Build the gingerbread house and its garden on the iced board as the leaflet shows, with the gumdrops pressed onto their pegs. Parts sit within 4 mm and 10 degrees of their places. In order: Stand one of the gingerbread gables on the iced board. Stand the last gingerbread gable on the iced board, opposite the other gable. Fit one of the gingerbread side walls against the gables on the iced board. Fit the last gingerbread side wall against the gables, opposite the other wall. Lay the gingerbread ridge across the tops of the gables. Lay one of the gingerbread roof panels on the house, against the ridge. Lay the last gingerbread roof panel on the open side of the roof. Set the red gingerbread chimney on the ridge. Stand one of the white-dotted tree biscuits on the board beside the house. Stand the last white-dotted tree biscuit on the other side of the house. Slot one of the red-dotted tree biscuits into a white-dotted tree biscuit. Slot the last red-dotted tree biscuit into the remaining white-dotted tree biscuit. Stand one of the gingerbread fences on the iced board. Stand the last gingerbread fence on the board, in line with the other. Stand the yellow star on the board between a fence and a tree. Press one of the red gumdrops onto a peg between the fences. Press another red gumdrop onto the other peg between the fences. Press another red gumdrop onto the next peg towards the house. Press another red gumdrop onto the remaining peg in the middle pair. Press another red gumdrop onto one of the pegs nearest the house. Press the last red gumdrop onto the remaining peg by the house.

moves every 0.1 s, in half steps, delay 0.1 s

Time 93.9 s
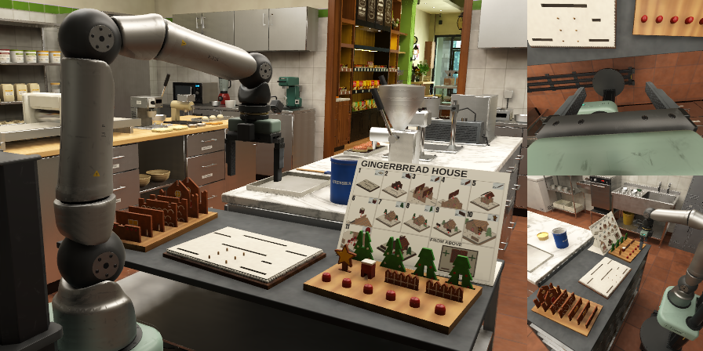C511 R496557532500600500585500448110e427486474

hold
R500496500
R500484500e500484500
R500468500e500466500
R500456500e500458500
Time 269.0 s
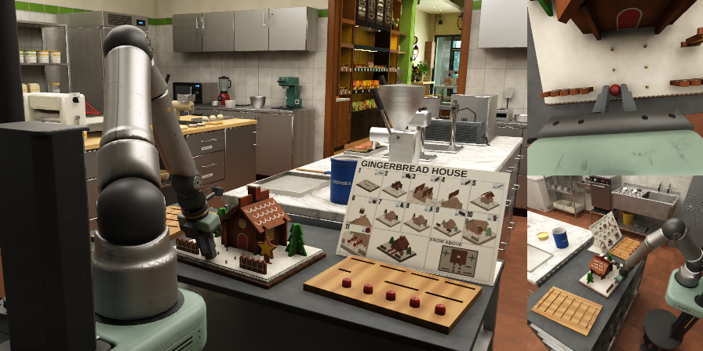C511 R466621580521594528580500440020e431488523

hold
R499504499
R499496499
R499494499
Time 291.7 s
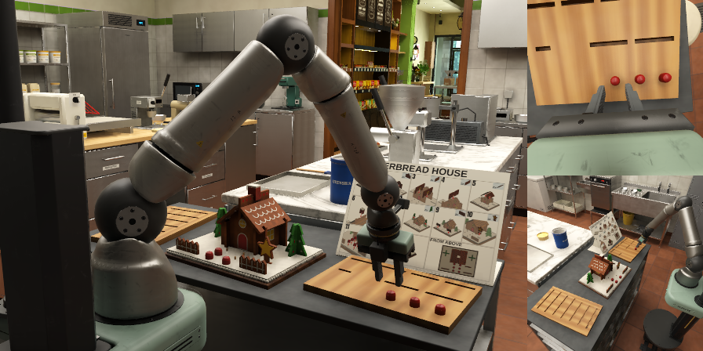C511 R572614519520594527580500440036e509487476

R508540512
R505530509
R505520506
hold
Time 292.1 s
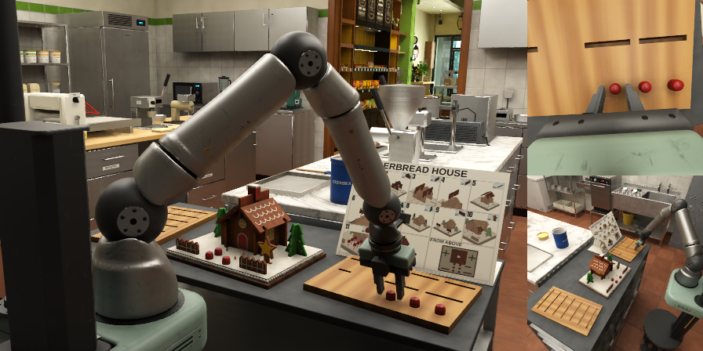C511 R574622521520594527580500440036e515493478

hold
R500500500500500500464
hold
hold
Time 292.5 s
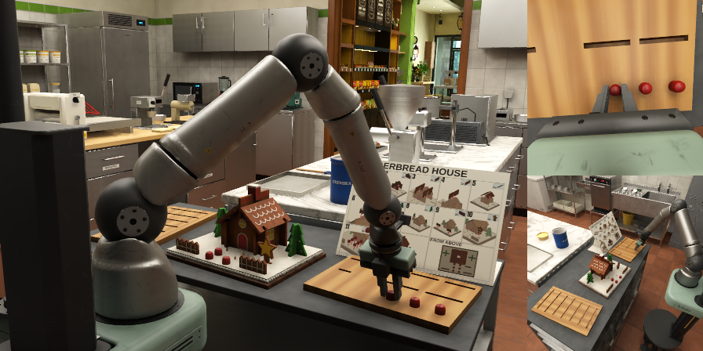C511 R574622522520594527580500440021e516494478

hold
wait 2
R497482500
R493466501
R477458505
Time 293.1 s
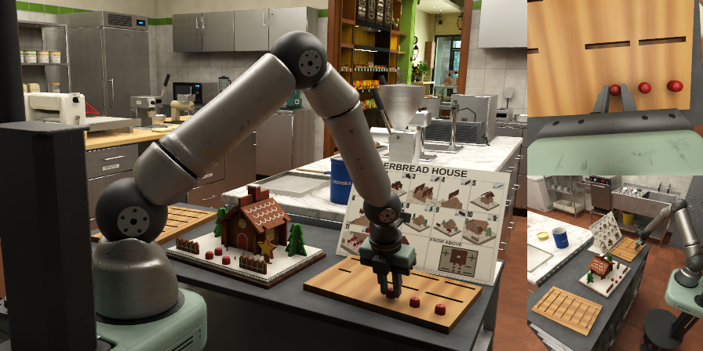C511 R574620522521594527580500440020e515493478

R461460512
R439462516
R420468520
R407478524
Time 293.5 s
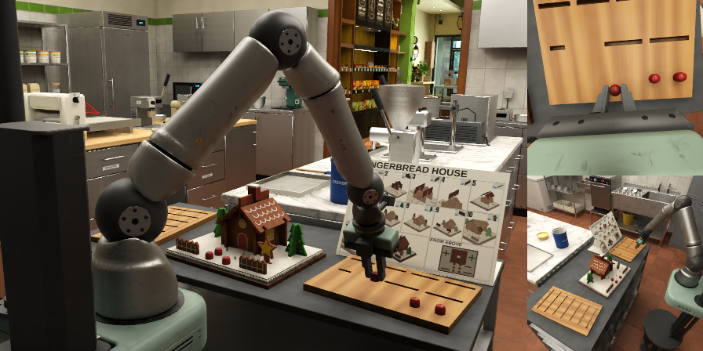C511 R563611524521594527580500440020e506485479

R403486525
R402490527
R403492528
R404492535
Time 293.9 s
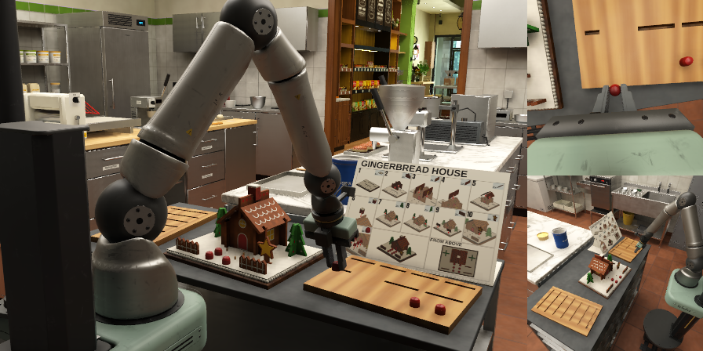C511 R541608530521594527580500440020e493477482

R407492541
R412492547
R415492552
R418494558
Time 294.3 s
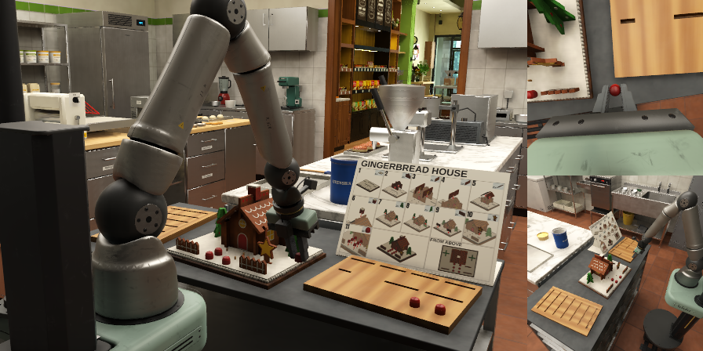C511 R521606540521594527580500440020e480473489

R422492565
R426492570
R430494574
R432496577
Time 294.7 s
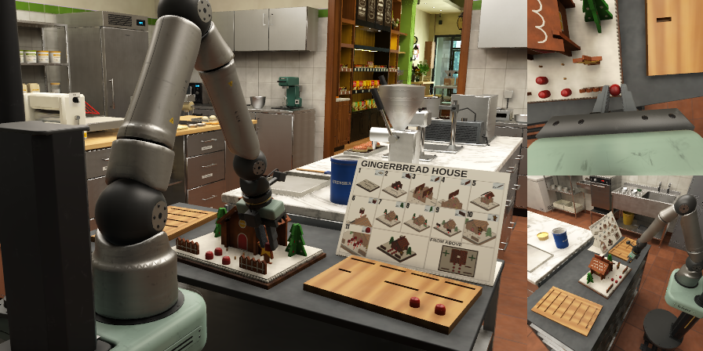C511 R504604554520594527580500440020e464472500

R435500577
R438510574
R441520569
R454530554
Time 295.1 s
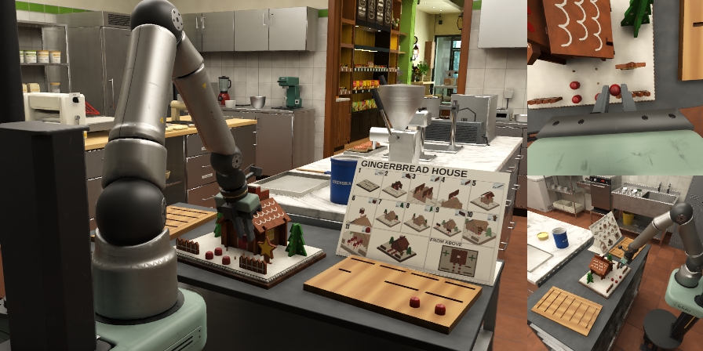C511 R489606571520594527580500440020e448476510

R471538536
R482536519
R491528508
R497516503
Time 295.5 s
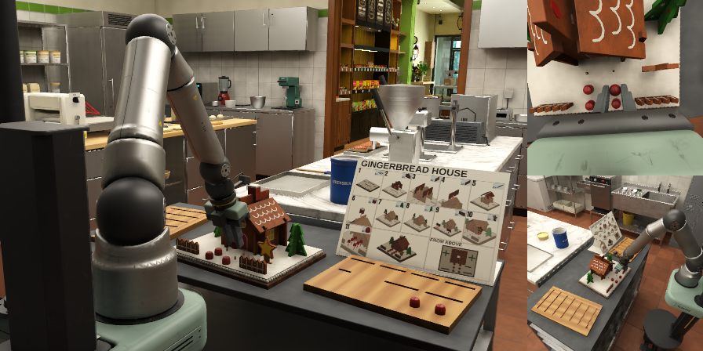C511 R483613578521594527580500440020e443483519

hold
hold
hold
R501512499
R501524499
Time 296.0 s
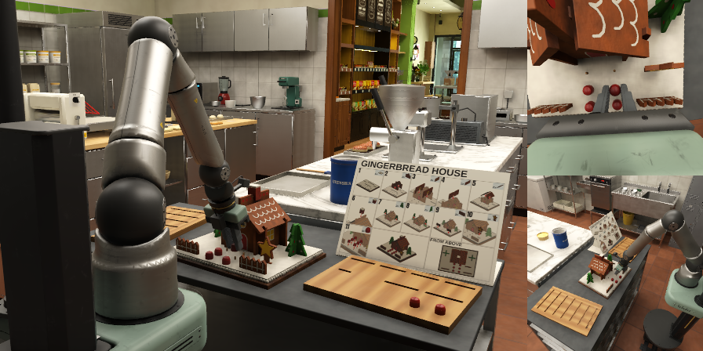C511 R483615578520594527580500440020e444484520

R500522500
R500516500
R500514500
R500514500
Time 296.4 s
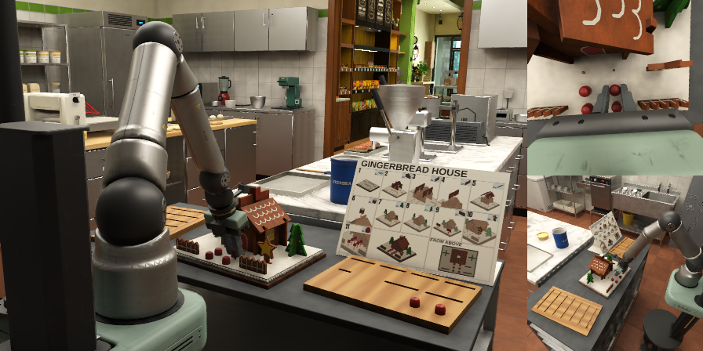C511 R483619578521594527580500440020e446486523

R500514500
R500514500
hold
R500514500
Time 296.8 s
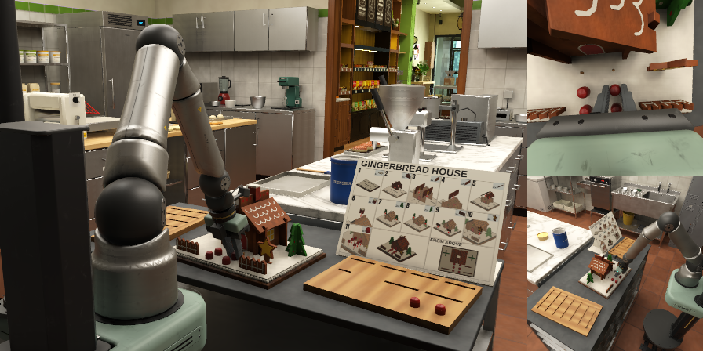C511 R483621578521594528580500440020e448487524

hold
hold
R500504500
R500496500
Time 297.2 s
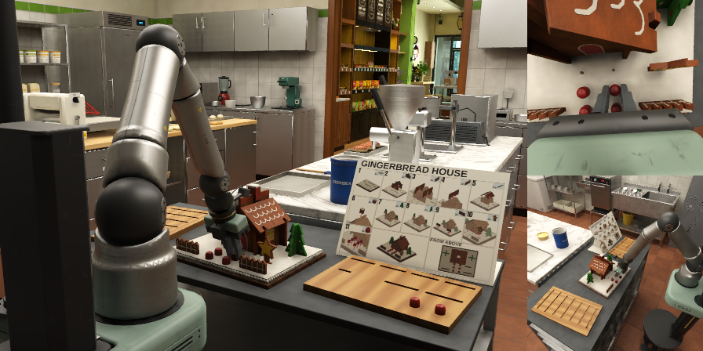C511 R483621578521594528580500440020e447487524

R500494500
hold
hold
R500494500500500500512
hold
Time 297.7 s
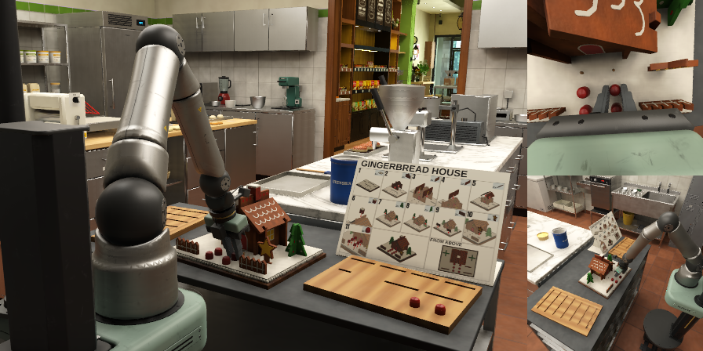C511 R483621578520594527580500440020e447487524

hold
hold
R497490494
R495472489
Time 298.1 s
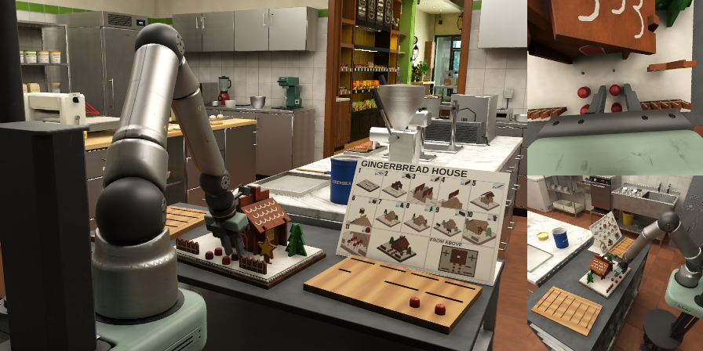C511 R484620578520594527580500440032e447487523

R499458482
R508452473
R522452463500500500504
R541454450501500499500
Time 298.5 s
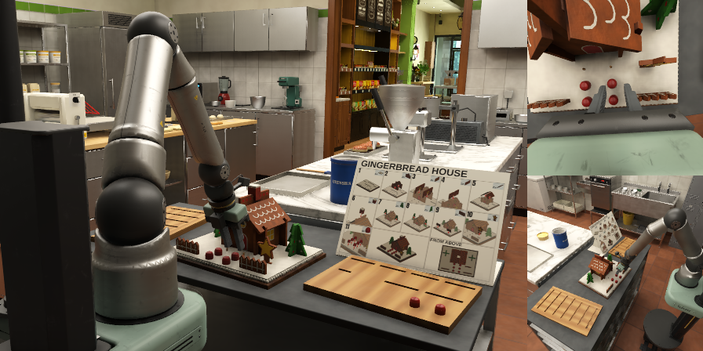C511 R484612574520594527580500440032e445481516

R558462442503500497500
R567470440503500497500
R574478439503502497500
R578484437503500497500
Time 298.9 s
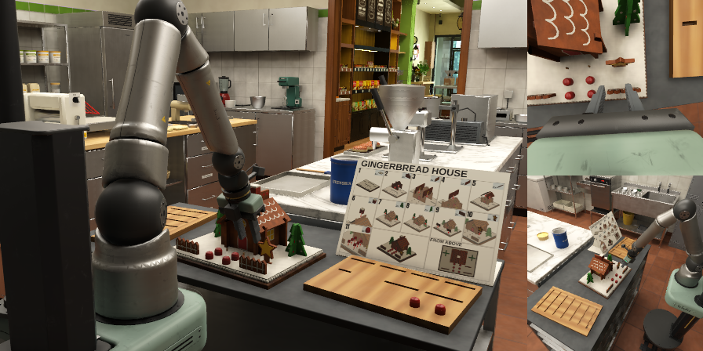C511 R495603562522593529580500440036e453473504

R580488439503500497500
R577492442503500497500
R575496446503500497500
R577498444504500499500
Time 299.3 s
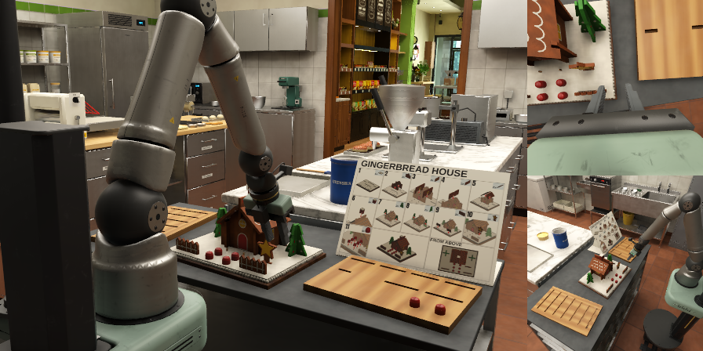C511 R513600549524592532580500440036e468470492

R577500444504500499500
R582500442504502496500
R585500442
R587500440503500497500
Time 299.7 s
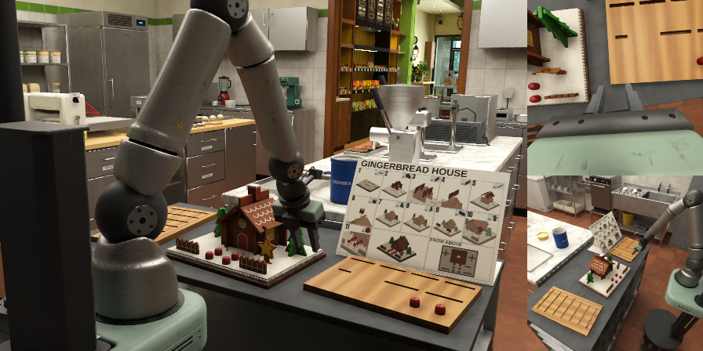C511 R530600536526590534580500440036e483471479

R587502440506500497500
R585504442506500497500
R585506442503500497500e546524443
R585508445503502497500e543526449
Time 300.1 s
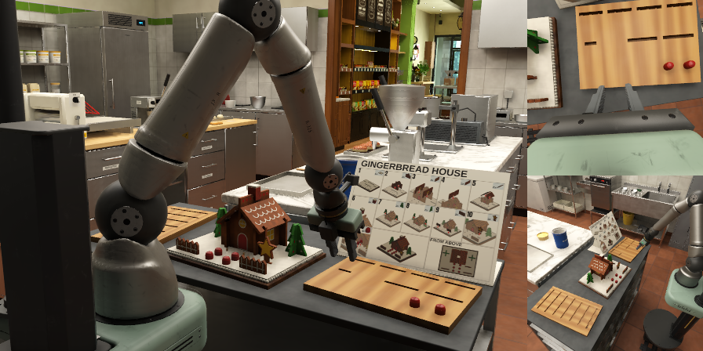C511 R549600523527589537580500440036e496475464

R585512448504502496500e547532448
R587518449504500496500e548538452
R582524459e549542462
R567532472e547542477
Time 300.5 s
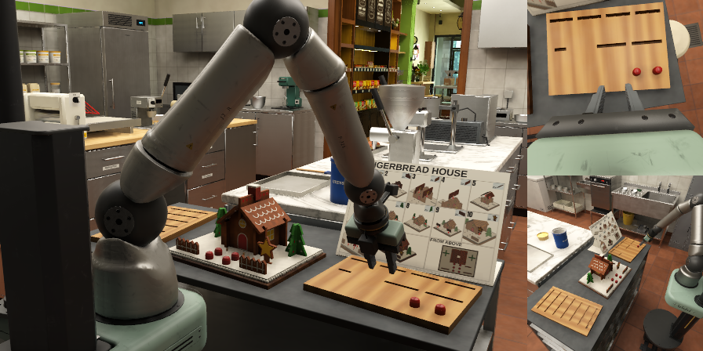C511 R569603511530587540580500440036e506482453

R553534486e541538491
R533530497e528530501
R517522503e518520505
R508510503e508510503
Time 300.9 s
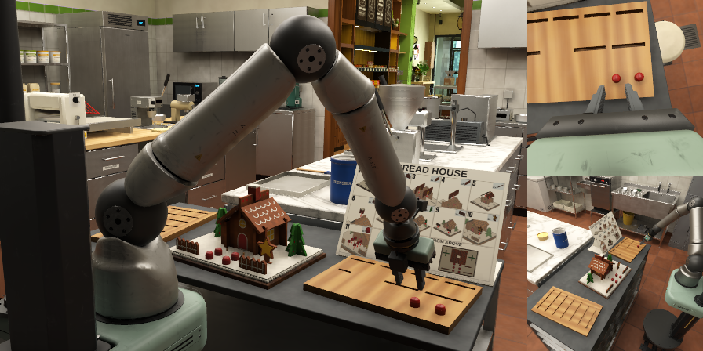C511 R581610508530587540580500440036e515490450

Re501502501
hold
hold
R505520509
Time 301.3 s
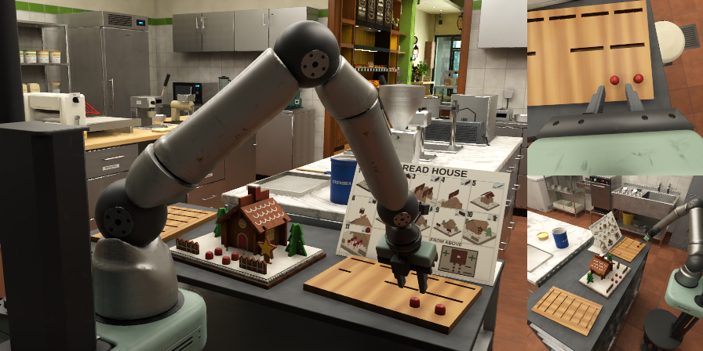C511 R582611508530587540580500440036e516492451

R511536517
R514540520
R512536516
R508530512
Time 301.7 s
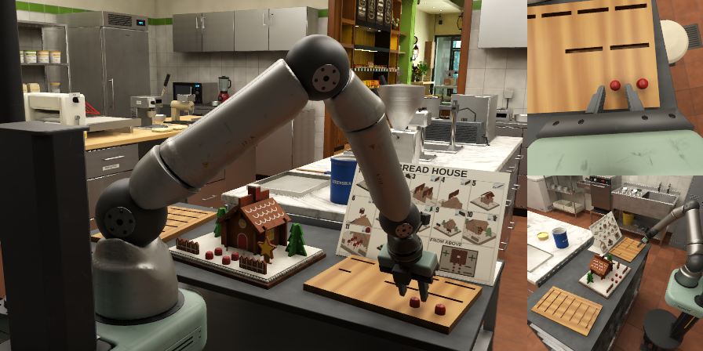C511 R584619511530587540580500440036e520497453

R507518510
R504508504
hold
hold
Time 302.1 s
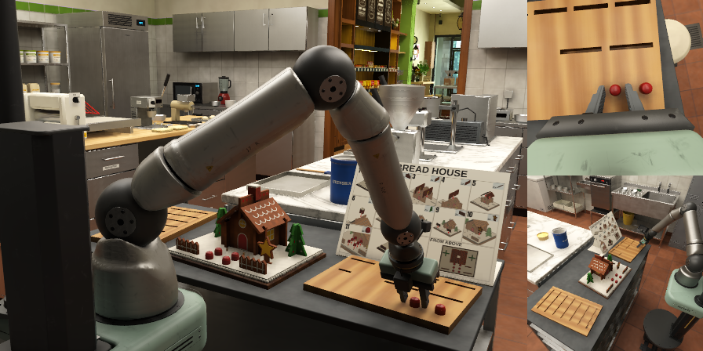C511 R585622513530587540580500440036e523500455

R500500500500500500464
hold
hold
hold
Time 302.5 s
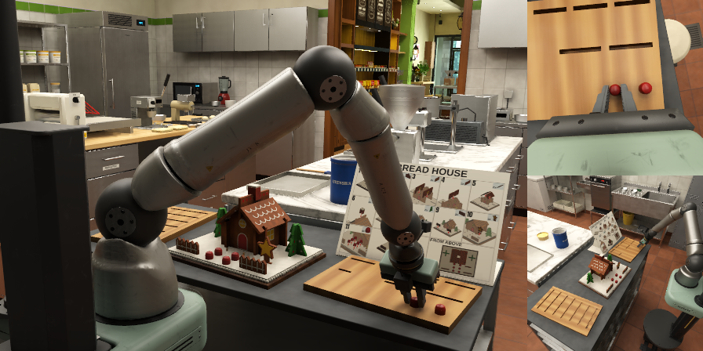C511 R585622513530587540580500440020e523500455

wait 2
R499486501
R493474504
R474468511
R454468518
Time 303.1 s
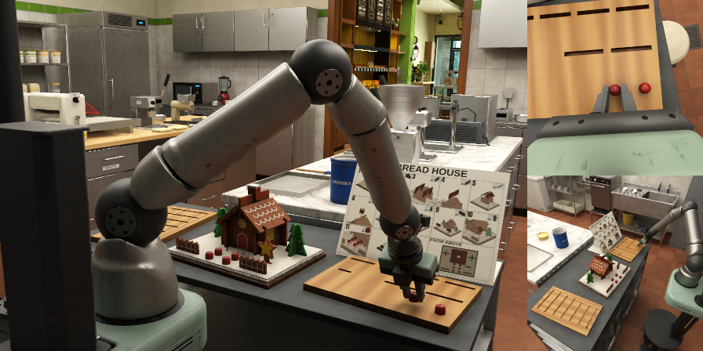C511 R584618514530587540580500440020e522498455

R433464528
R417462534
R410464538
R408468540
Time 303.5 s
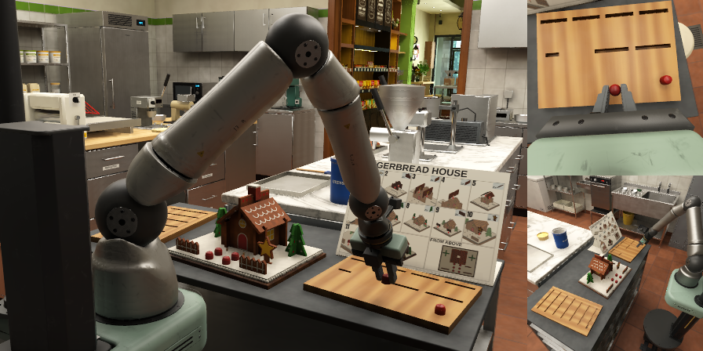C511 R568610520530587540580500440020e513488459

R407470541
R407470541
R408470542
R411474545
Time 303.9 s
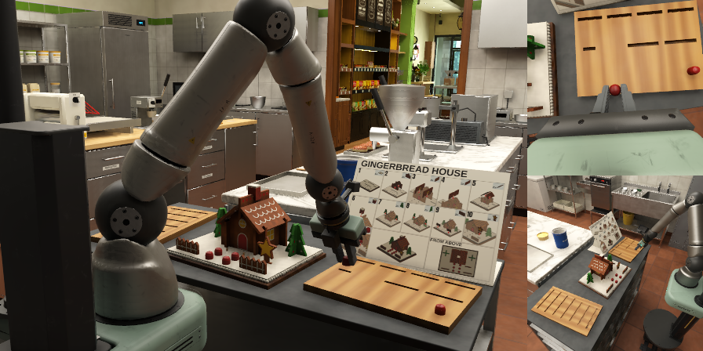C511 R547603529530587540580500440020e500478466

R411478551
R412482552
R415484558e442482546
R419488563e442486549
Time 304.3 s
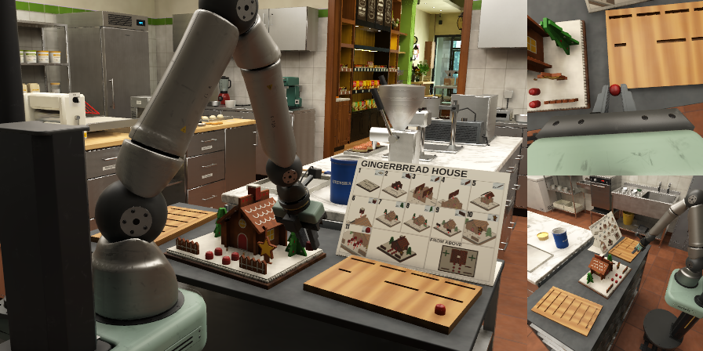C511 R527599541530587540580500440020e485471476

R420494564e437492556
R423496567e440498553
R428498570e442502555
R431502573e444508558
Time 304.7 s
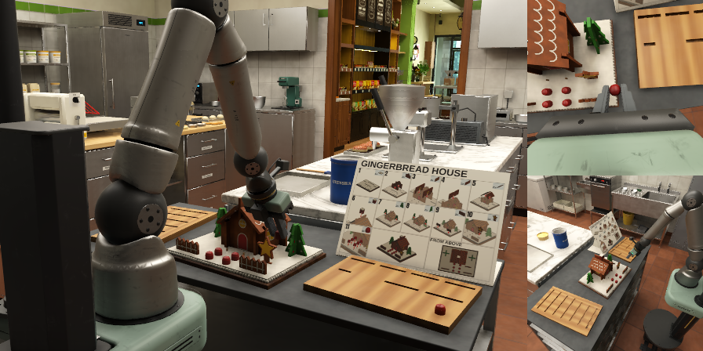C511 R510597555530587540580500440020e472469487

R431506578e450514558
R432510580e451518559
R434516581e459522558
R435518580e474528554
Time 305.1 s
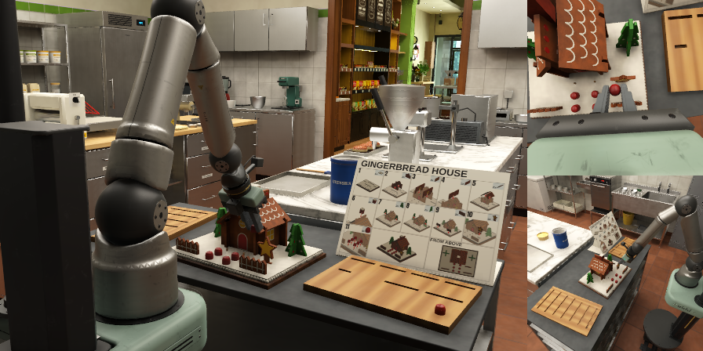C511 R495599573530587539580500440020e460472501

R438524577
R440532576
R450542564
R463546546
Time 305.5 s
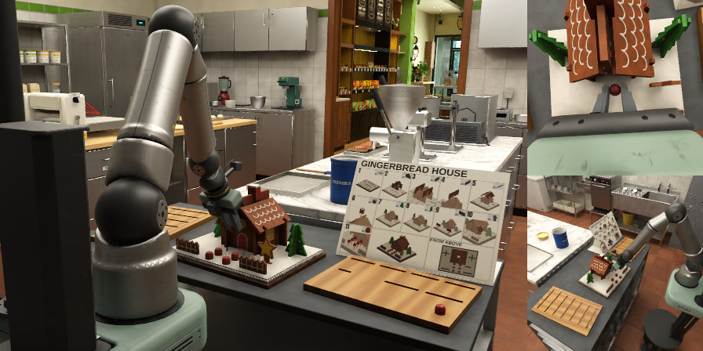C511 R481606590530587539580500440020e456479513

R479540528
R490532512
R496518504
hold
